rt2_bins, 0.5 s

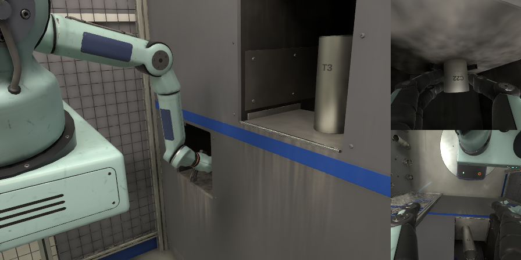R 360 -250 755, 0 0 -100, 0 100 0, 152, tips 0 -92 177, 15 90 178, -15 90 178. L 766 388 45, 83 25 -50, -29 96 0, 50, tips 0 37 176, 15 -36 178, -15 -35 178. Camera 92 -584 559, 48 83 -28, 86 -51 -5

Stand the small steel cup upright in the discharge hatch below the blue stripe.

0 128 128 128 128 128 128 0 128 128 128 128 128 128 128 128 128 128 128 129 128 128 128 141 128 137 128 128 120 128 128 120 128
